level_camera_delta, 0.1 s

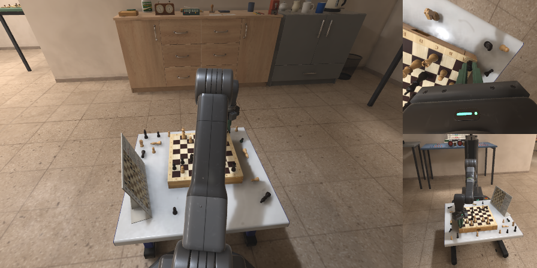R 130 602 821, 0 100 1, 82 0 58, 11. Base. Camera 1075, 0 61 79, 100 0 0

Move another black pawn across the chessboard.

R499486499500500500496 B500500500
